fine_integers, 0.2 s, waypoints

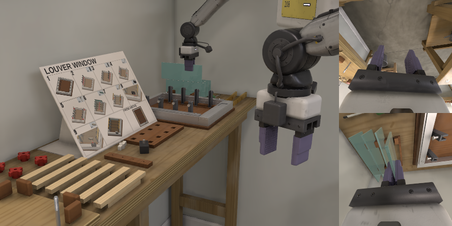R 255 -743 150, 0 -1 -100, 53 85 -1, 4. L 266 400 200, 0 1 -100, -57 82 1, 52. Base. Camera 527 1003 453, -10 -95 -28, -99 10 0
25476,-74289,15016,-8700,-30173,89,441,26556,40012,20014,-9458,29914,114,5214,0,0,0

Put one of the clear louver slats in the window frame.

26383,-73288,16416,-6972,-30606,-44,193,26566,40043,20029,-9457,29911,122,5214,6,15,-1
